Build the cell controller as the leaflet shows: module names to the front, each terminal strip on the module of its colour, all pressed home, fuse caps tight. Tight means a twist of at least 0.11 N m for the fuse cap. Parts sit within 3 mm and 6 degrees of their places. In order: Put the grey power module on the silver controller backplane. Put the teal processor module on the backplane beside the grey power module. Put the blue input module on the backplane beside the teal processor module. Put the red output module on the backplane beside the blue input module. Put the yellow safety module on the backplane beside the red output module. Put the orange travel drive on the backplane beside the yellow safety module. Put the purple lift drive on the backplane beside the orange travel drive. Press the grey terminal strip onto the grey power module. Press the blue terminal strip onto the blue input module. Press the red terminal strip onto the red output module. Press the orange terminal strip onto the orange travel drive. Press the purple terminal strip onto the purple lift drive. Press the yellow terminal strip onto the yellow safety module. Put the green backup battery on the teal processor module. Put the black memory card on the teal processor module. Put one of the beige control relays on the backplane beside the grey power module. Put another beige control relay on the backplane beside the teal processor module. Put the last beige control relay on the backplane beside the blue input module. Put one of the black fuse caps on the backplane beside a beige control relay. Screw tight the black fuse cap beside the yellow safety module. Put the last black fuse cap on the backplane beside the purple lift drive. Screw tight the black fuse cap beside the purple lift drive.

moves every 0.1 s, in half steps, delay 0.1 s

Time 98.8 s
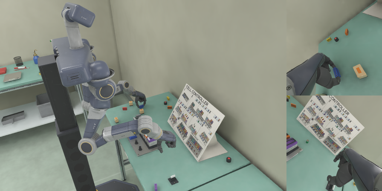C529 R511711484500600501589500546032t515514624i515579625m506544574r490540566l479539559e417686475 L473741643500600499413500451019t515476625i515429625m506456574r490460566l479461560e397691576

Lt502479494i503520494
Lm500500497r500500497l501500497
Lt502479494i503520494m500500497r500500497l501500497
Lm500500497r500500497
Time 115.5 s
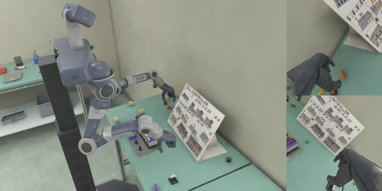C529 R511711484500600501589500546032t515514624i515579625m506544574r490540566l479539559e417686475 L527729633500600500401500515032t515486624i515421625m506456574r490460566l478461560e431681610

L498500497
hold
hold
hold
hold
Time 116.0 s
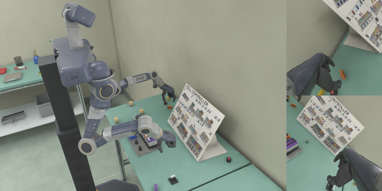C529 R511711484500600501589500546032t515514624i515579625m506544574r490540566l479539559e417686475 L527729633500600500401500515032t515486624i515421625m506456574r490460566l478461560e430681609

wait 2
L498500497
hold
L499498498
hold
L499512498
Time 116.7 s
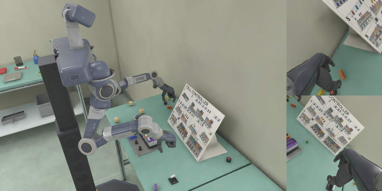C529 R511711484500600501589500546032t515514624i515579625m506544574r490540566l479539559e417686475 L527729632500600500401500515032t515486624i515421625m506456574r490460566l478461560e430681609

L499536496
L499550496
L500550497
L499536498
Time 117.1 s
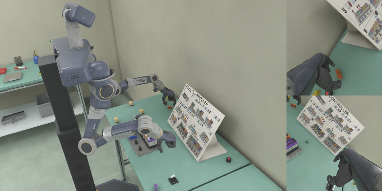C529 R511711484500600501589500546032t515514624i515579625m506544574r490540566l479539559e417686475 L527738632500600500401500515032t515486624i515421625m506456574r490460566l478461560e431681609

L497516500
hold
hold
hold
hold
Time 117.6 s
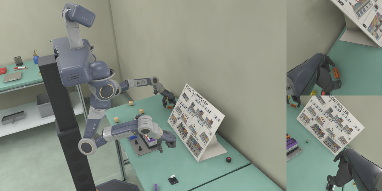C529 R511711484500600501589500546032t515514624i515579625m506544574r490540566l479539559e417686475 L527741632500600500401500515032t515486624i515421625m506456574r490460566l478461560e431681608

Lt500492500i500508500
Lt500488500i500512500
Lt500488500i500512500
Lt500492500i500505500
Lt500499500i501503499
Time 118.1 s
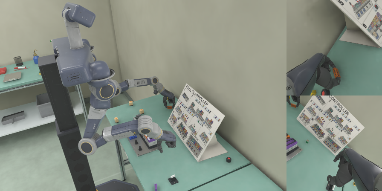C529 R511711484500600501589500546032t515514624i515579625m506544574r490540566l479539559e417686475 L527741632500600500401500515018t515476624i515430626m506456574r490460566l478461560e431681608

Lt501492498i502512497m500500498r500500498l501499498
Lt502484495i503520494m500500497r500500497
Lt502481495i503520494m500500497r500500497l501500497
Lt502479494i503521494m500500497r500500497l501500497
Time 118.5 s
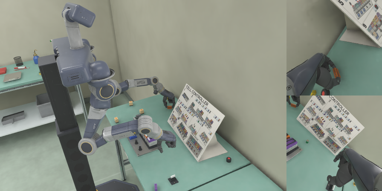C529 R511711484500600501589500546032t515514624i515579625m506544574r490540566l479539559e417686475 L527741632500600500401500515017t515476624i516433625m506456571r490460563l479461557e431681608

Lm500500497r500500497
Lm500500497r500500497l500500498
Lm500500497r500500497l500500498
hold
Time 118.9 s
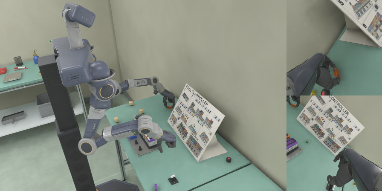C529 R511711484500600501589500546032t515514624i515579625m506544574r490540566l479539559e417686475 L527741632500600500401500515016t515476624i516433625m506456567r490460560l479461554e431681608

L496486495m500500497r500499497l500499498
L493466488
L485450466500496500500
L474444437500492500500m500499498r500499499l500499499
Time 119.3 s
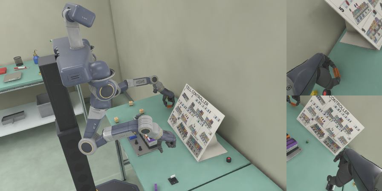C529 R511711484500600501589500546032t515514624i515579625m506544574r490540566l479539559e417686475 L526734628500600500401500513016t515476624i516433625m506456565r490459557l479460552e428683606

L464448415500486500500
L460456405500482500500
L459462401500480500500r499499499l500499499
L458468399500480500500
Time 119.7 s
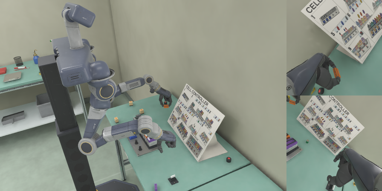C529 R511711484500600501589500546032t515514624i515579625m506544574r490540566l479539559e417686475 L519725612501600500400501503017t515476624i516433625m506455563r490458557l478459552e420688598

L457472398498482501500
L457474398498482501500
L457474398500482500500
L457478398500482500500
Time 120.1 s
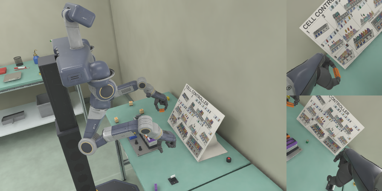C529 R511711484500600501589500546032t515514624i515579625m506544574r490540566l479539559e417686475 L510719589501600500401501489017t515476624i516433625m506455563r490458556l478458551e410691589

L457482398500480500500
L458484396500480500500
L458488396498480501500
L457494398498480501500
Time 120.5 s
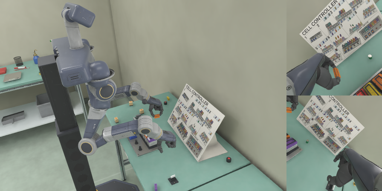C529 R511711484500600501589500546032t515514624i515579625m506544574r490540566l479539559e417686475 L499715564501600501404501472017t515476624i516433625m506455563r490458556l478458551e405692586

L458498399500482500500t503480494r500499500
L459506401500482500500
L465516419498486501500
L475526446
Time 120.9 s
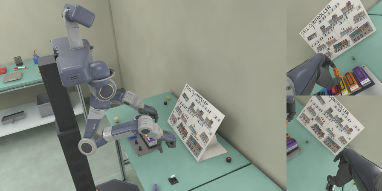C529 R511711484500600501589500546032t515514624i515579625m506544574r490540566l479539559e417686475 L491717544501600501408502460017t516476624i516433625m506455563r490457556l478458551e413691586

L487526472
L493512490
hold
hold
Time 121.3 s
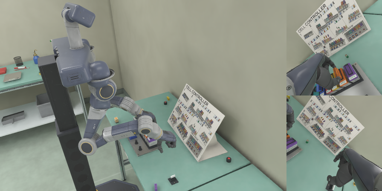C529 R511711484500600501589500546032t515514624i515579625m506544574r490540566l479539559e417686475 L489720540501600500408501460017t516476624i516433625m506455563r490457556l478458551e414691585

L498500501
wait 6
L497498502
hold
hold
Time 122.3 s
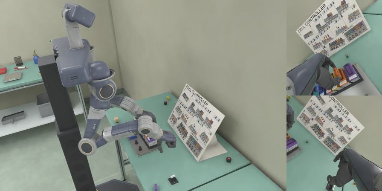C529 R511711484500600501589500546032t515514624i515579625m506544574r490540566l479539559e417686475 L489720540501600500408501460017t516476624i516433625m506455563r490457556l478458551e413691586

hold
L497504500502500503500
L497508500504502505500
L497510500
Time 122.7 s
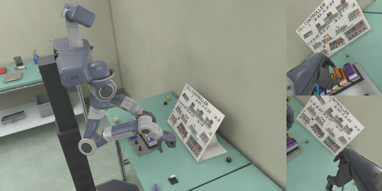C529 R511711484500600501589500546032t515514624i515579625m506544574r490540566l479539559e417686475 L489721540499600501408500460017t516476624i516433625m506455563r490457556l478458551e414691585

L497510500
L497510500
L497510500
L497512500
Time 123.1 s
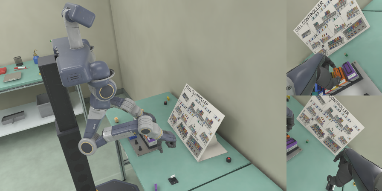C529 R511711484500600501589500546032t515514624i515579625m506544574r490540566l479539559e417686475 L489723540499600502408499461017t516475624i516432626m506455563r490457556l478458551e414691585

L497512500
L496510501
hold
hold
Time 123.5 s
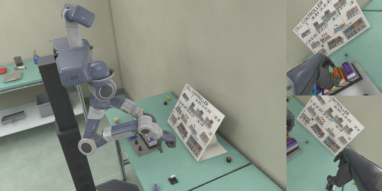C529 R511711484500600501589499546032t515514624i515579625m506544574r490540566l479539559e417686475 L489724540499600502408500461017t516476624i516433625m506455563r490457556l478458551e413691585

R495500494500512500500 L496504501t501490498i501511497
R491502484500528500500 L496502501t500499500i500500501
R485506476498544501500 L497500500t500501500i500499500
R480506470500554500500 L497496502t500502500i500498500
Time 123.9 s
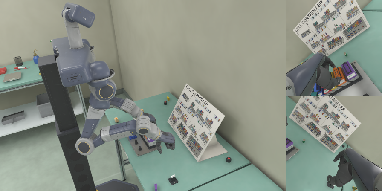C529 R509712481500600500596500529032t515514624i515579625m506544574r490540566l479539559e412684473 L489724540499600502408500461019t516477624i516431626m506455563r490457556l478458551e413691585

R478508467500558500500 L493476510t500504500i500497499
R477510465500560500500 L488454524t500508500i500491500m500501503r500501502l500501501
R478510464499562498500 L476452552i500491500m500500506r500500504l501502505
R480512463499562498500 L465460581500502500500t499505500m500500506r500501504l500501503
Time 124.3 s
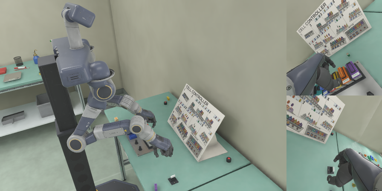C529 R505714473500600500599500484032t515514624i515579625m506544574r490540566l479539559e403679476 L487717546499600502408499461030t516484624i516423626m506456566r490458558l478459553e409691586

R478514464500562500500 L457470594500504500500m500500506r500503504l501501505
R477514462500562500500 L457478596i499500500m500501505r500502504l501501504
R477516462500562500500 L457484596499502498500m500501504r500501505
R478516464500562500500 L455486598499504498500l500501502
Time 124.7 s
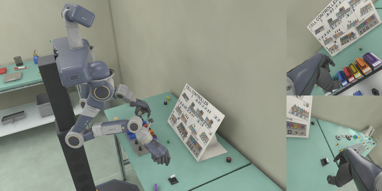C529 R500718465501600501581500441032t515514624i515579625m506544574r490540566l479539559e401679483 L478711566499600500407499463032t515486624i515421626m506457573r490460564l479461558e386690582

R481518464498562501500 L455490598502504499500
R481520464498562501500 L455492598r500500501l500500501e432470455
R482522466501560502500 L455496598500502500500
R483524467501560502500 L456496599500504500500
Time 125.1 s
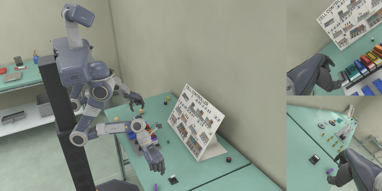C529 R497721458500600500550500414032t515514624i515579625m506544574r490540566l479539559e404681486 L469709585499600501406500465032t515486624i515421626m506457574r490460566l478461559e373685575

R483526470500560500500 L456498599
R485526473500554500500 L456500599502504499500
R489524478500542500500 L457500596
R491520484498528501500 L457502596500502500500
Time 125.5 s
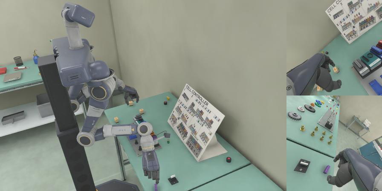C529 R494727452500600501511501401032t515514624i515579625m506544574r490540566l479539559e412685489 L460709607500600501405500468032t515486624i515421626m506457574r490460566l478461559e369682568

R494512492500514500500 L458504595500504500500
R498504497500504500500 L460506591
L467506574500502500500
L475506551
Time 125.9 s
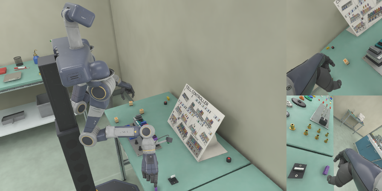C529 R493729450500600500501500400032t515514624i515579625m506544574r490540566l479539559e414686490 L451710629500600500405500470032t515486624i515421626m506457574r490460566l478461559e381687567

L486504525500500500500
hold
hold
hold
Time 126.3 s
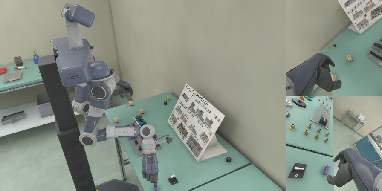C529 R493729450500600500501500400032t515514624i515579625m506544574r490540566l479539559e414686490 L449711632501600500405500470032t515486624i515421626m506457574r490460566l478461559e383687568

hold
hold
L500500500
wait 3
R500524500
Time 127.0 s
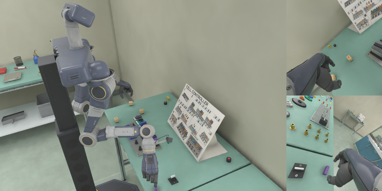C529 R493729451500600500501500400032t515514624i515579625m506544574r490540566l479539559e414686490 L450711632500600500405500470032t515486624i515421626m506457574r490460566l478461559e383687568

R501548502
R500554500
R502546499
R500526500
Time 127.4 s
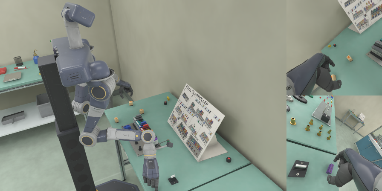C529 R493740451500600500501500400032t515514624i515579625m506544574r490540566l479539559e414686490 L450711632500600500405500470032t515486624i515421626m506457574r490460566l478461559e383687568

R500508500
hold
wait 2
Rt500508500i500492500
Rt500512500i500488500
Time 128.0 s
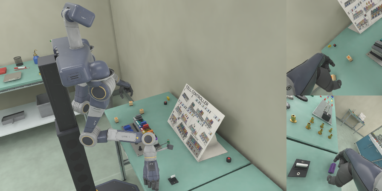C529 R493741451500600500501500400032t515515624i515579625m506544574r490540566l479539559e415686490 L450711632500600500405500470032t515486624i515421626m506457574r490460566l478461559e383687568

Rt500511500i500489500
Rt500501500i500498500
Rt501507498i501493498m500500499r500500499l500500499
Rt501515496i502485496m500500497r500500497l500500497
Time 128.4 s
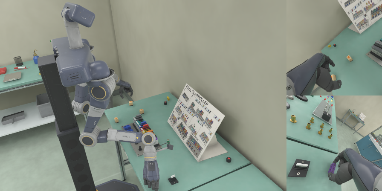C529 R493741451500600500501500400019t515523624i515570625m506544574r490540566l479539559e415686490 L450711632500600500405500470032t515486624i515421626m506457574r490460566l478461559e383687568

Rt502520494i503481494
Rm500500497r500500497l501500497
Rt502520495i503480494m500500497r500500497l501501498
Rm500500497l501501498
